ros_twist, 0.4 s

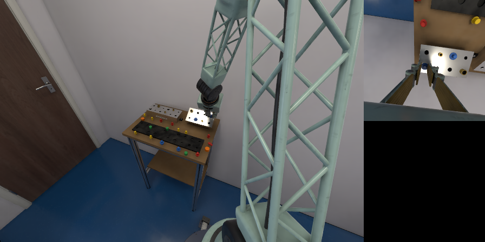R 657 -262 996, 40 -40 -82, 71 71 0, 22. Base. Head -21 39. Camera 60 179 1523, 72 -28 -63, -36 -93 0

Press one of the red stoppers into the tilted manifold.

twist: {linear: {x: -0.042, y: 0.032, z: 0.025}, angular: {x: 0.13, y: 0.14, z: 0.00}}
gripper: {position: 0.022}
cmd_vel: {linear: {x: 0.000, y: 0.000}, angular: {z: 0.000}}
head: {pan: 0.00, tilt: 0.00}
